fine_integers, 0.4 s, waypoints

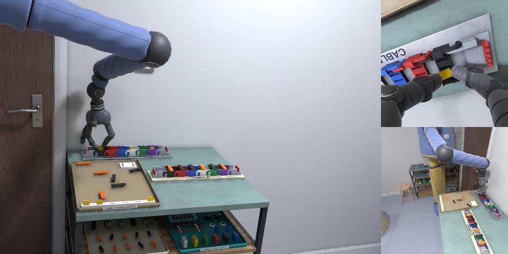R 739 -127 58, 22 5 -97, -44 90 -5, 48, tips 0 -15 176, 15 19 181, -15 91 178. Base. Camera -618 -1371 717, 83 48 -29, 52 -85 10
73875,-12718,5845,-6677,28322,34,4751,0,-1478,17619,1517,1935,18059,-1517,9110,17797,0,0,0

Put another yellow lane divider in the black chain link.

74057,-13032,5320,-6581,28867,1029,3267,0,-795,17397,1517,956,17739,-1517,9082,17808,-1,0,-1
